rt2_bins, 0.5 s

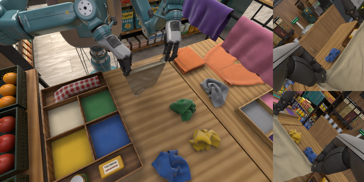R 592 25 1019, 24 9 -97, 91 33 26, 0, tips 12 40 125, 17 49 125, 4 49 125. L 591 213 1019, 24 -9 -97, -91 33 -26, 0, tips 14 -38 125, 20 -48 125, 4 -49 126. Base. Camera 889 -86 1379, -47 26 -85, 42 91 4

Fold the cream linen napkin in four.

0 128 123 129 128 128 128 255 128 128 128 128 128 128 128 128 128 127 121 121 133 134 89 255 128 128 128 128 128 128 128 128 128 128 128 128
